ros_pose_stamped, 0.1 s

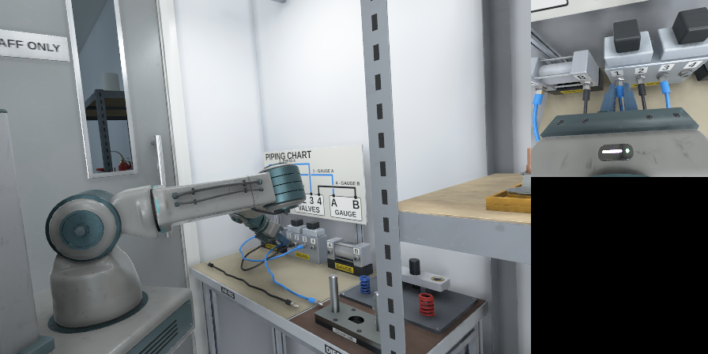R 711 -175 63, 65 -41 -65, -57 -82 -6, 13. Base. Camera -398 -490 389, 95 31 -8, 30 -95 -8
pose: {position: {x: 0.7115, y: -0.1754, z: 0.0634}, orientation: {x: 0.862, y: -0.283, z: 0.408, w: 0.102}}
gripper: {position: 0.0129}
base: {forward: 0.0000, left: 0.0000, turn_left: 0.000}

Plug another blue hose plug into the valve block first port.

pose: {position: {x: 0.7105, y: -0.1760, z: 0.0633}, orientation: {x: 0.861, y: -0.286, z: 0.408, w: 0.104}}
gripper: {position: 0.0002}
